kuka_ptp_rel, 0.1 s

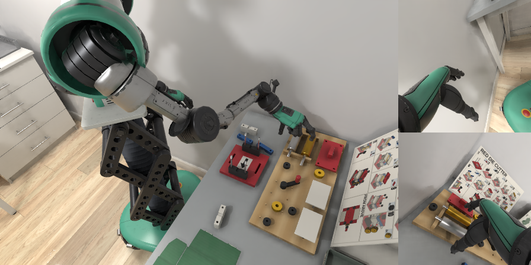R joints 35 9 -52 60 -21 -77 95, 571 -163 855, 19 -18 -97, 68 -68 26, 96, tips 15 -12 123, 24 106 124, 6 103 125, -10 41 66, -22 39 59. L joints -49 11 0 110 1 -23 10, 185 247 744, 0 0 -100, -100 0 0, 96, tips 15 12 123, 21 -106 124, 4 -106 125, -13 -107 122, -28 -104 102. Torso joints 412. Base. Camera 126 -722 1579, 10 69 -72, 97 -24 -9

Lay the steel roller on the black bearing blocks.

R: PTP_REL {A1 0.01, A2 -0.06, A3 -0.01, A4 -0.18, A5 -0.04, A6 0.11, A7 0.07}
R: SET_thumb({thumb_x 0.0, thumb_y 4.0, thumb_z 0.4})
R: SET_index({index_x 0.1, index_y -1.6, index_z 0.3})
R: SET_middle({middle_x -0.1, middle_y -3.8, middle_z 0.1})
